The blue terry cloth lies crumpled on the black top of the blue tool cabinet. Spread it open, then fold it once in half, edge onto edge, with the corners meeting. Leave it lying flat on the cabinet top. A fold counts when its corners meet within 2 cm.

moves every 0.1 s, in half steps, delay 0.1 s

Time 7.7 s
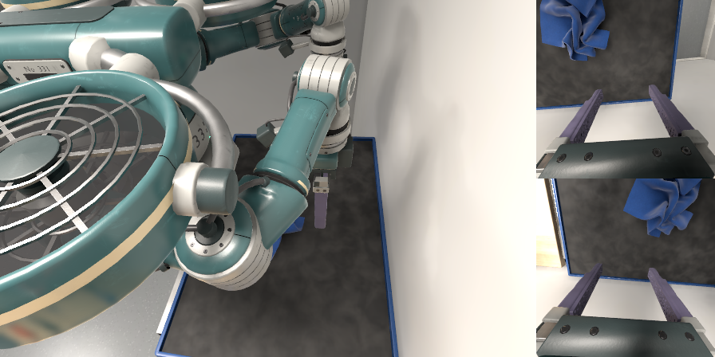C547 R515610329500600500516500599080e486566285 L525611393500600500515500599080e495574435

hold
R500496500 L500496500
R500486500e500486500 L500486500e500486500
R500472500e500470500 L500472500e500470500
R500458500e500458500 L500456500e500458500
R500446500e500450502 L500446500e502452498
R500448500e500452502 L500448500e502454498
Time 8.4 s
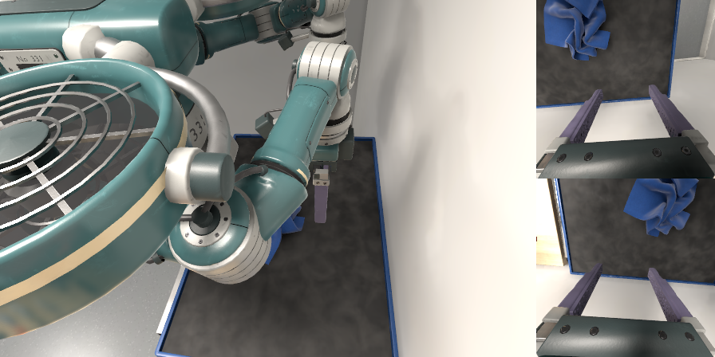C547 R515605329500600500516500599080e486561285 L525606393500600500516500599080e495569435

R500454500e500456500 L500454500e500456500
R500454500e500456500 L500454500e500454500
R500454500e500454500 L500454500e500454500
R500456500e500454500 L500456500e500456500
R500458500e500456500 L500458500e500456500
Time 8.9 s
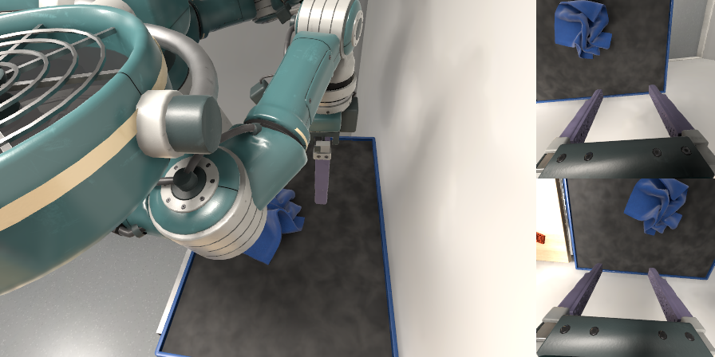C547 R515593329500600500516500599080e486549285 L525593393500600500515500599080e496558434

R500458500e500458500 L500458500e500456500
R500460500e500460500 L500462500e500460500
R500460500e500460500 L500462500e500460500
R500460500e500460500 L500460500e500460500
R500462500e500460500 L500460500e500460500
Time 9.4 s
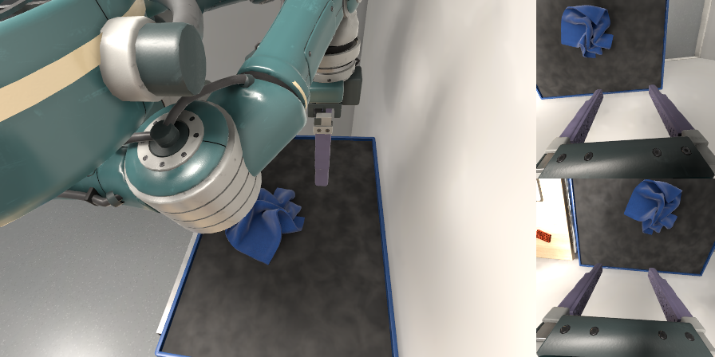C547 R515582329500600500516500599080e486539285 L525583393500600500516500599080e496547434

R500470500e500466498 L500468500e498464502
R500484500e500478498 Le498478502
hold
L500500500
hold
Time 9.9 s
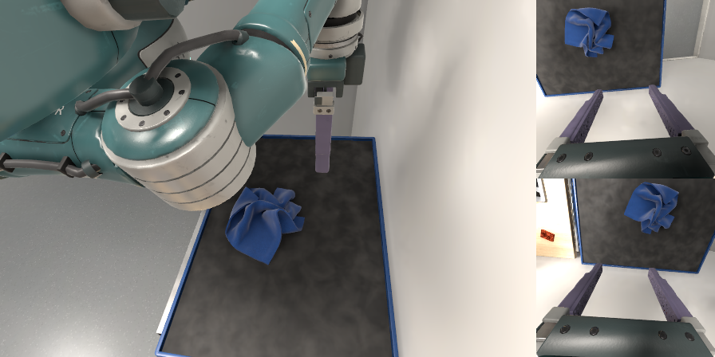C547 R515577329500600500516500599080e486532285 L525577393500600500515500599080e495540435

hold
hold
R492510501500502502496e499498494 L487510494498492502496e497498507
R482524503503506504489e496498486 L470522488497484505488e490496516
R468542505503510508500e493500479 L451542481495474507500e484492527
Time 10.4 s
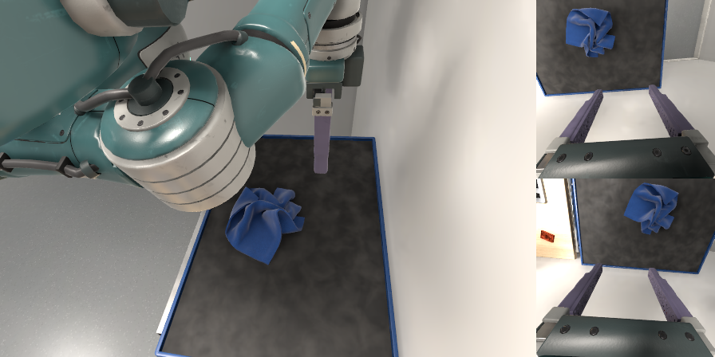C547 R514578330499600500517500599080e485532285 L523578393499600499512501599080e495540435

R460556506505512509481e492512477 L438554475495468509479e484496525
R455568507506514511500 L427564473494462511500e483510521
R450576506506516513487 L422572469494460513486e484526517
R451580508504516514500 L423578471494462513500
R453582507504514512494 L427578471496464513493
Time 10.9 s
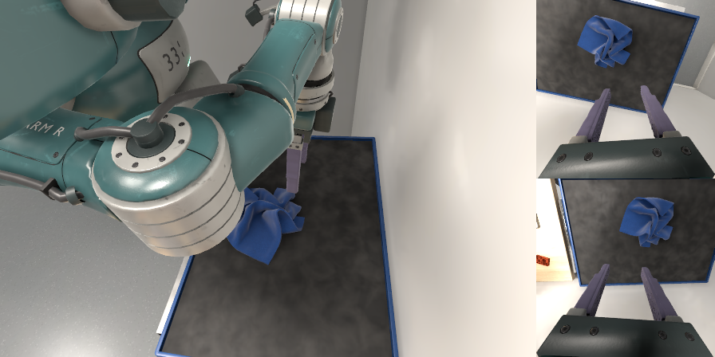C547 R504593331491599505528498596055e484537280 L507593386492600494483505598052e491542440

R455586507504514512500 L429582470496464513500
R456586505503512510495 L433582472496468513495
R458590506503510508500 L433586474498470510500
R460592506503510508496 L438588475498474510496
R462596506501510508500 L440590475497478509500
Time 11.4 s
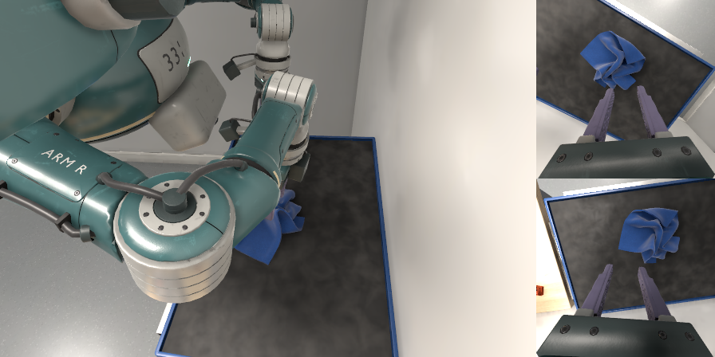C547 R493615333483598509538498592040e481550277 L490614379485598489456504590036e488552441

R462598504501508506497 L444592476499480508496
R466600505503506506500 L446594478499482506500
R468600505503506504500 L450596479499482506500
R472596504501506504500 L455592485499486506500
R476588504500504502500 L463584485501488504497
